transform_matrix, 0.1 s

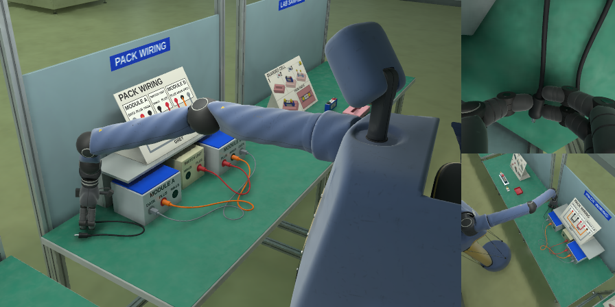R 1073 -215 16, 12 7 -99, -53 85 0, 10, tips 0 -18 158, 15 14 159, -15 15 159. Base. Camera -50 917 1124, 38 -80 -47, -90 -43 1
matrix: -0.837 -0.533 0.123 1.073 -0.528 0.846 0.072 -0.215 -0.142 -0.004 -0.990 0.016; gripper: 0.010; thumb: 0.000 -0.018 0.158; index: 0.015 0.014 0.159; middle: -0.015 0.015 0.159
base: 0.000 0.000 0.000

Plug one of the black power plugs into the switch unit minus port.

matrix: -0.840 -0.529 0.122 1.063 -0.524 0.849 0.072 -0.213 -0.142 -0.004 -0.990 0.059; gripper: 0.000; thumb: 0.000 -0.004 0.150; index: 0.015 0.004 0.153; middle: -0.015 0.003 0.154
